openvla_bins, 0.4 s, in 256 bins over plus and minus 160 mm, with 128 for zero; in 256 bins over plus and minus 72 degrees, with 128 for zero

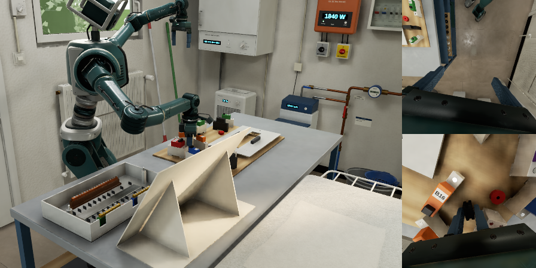R -50 62 1590, -3 94 34, 9 34 -94, 24. L -110 -493 2047, -4 94 33, -70 -26 67, 110. Base. Camera 624, 4 -94 -34

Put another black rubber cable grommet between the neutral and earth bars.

128 128 128 128 128 128 20 128 128 128 128 128 128 255 128 128 128
